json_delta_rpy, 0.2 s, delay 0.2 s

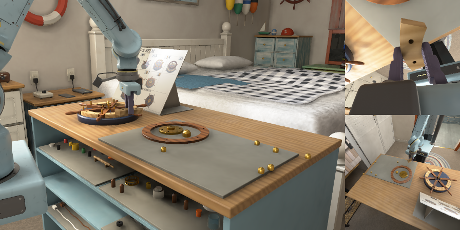R 478 116 104, 0 -1 -100, -19 -98 1, 28. Base. Camera 95 -767 332, 51 82 -25, 85 -53 1

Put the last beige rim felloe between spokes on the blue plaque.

{"arm": {"position": {"x": -8.2, "y": 53.9, "z": 0.2}, "rotation": {"roll": 0.1, "pitch": 0.5, "yaw": 10.0}, "grip": 0.00}}
